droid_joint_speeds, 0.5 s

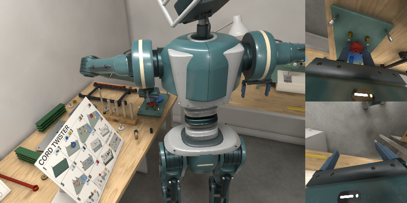R joints 68 88 -94 135 -110 72 -130, 273 -332 149, 0 0 -100, 0 100 0, 110. L joints 69 53 -109 113 41 -53 64, 415 205 52, 33 -9 -94, 27 96 0, 37. Torso joints 483. Base. Camera -817 171 869, 84 2 -55, -3 -100 -7

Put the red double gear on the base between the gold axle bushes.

[0.00, 0.00, 0.00, 0.00, 0.00, 0.00, 0.00, 0.00, -0.05, -0.03, 0.00, -0.05, -0.04, 0.03, 0.01, 0.69, 0.000, 0.000, 0.000, 0.000]
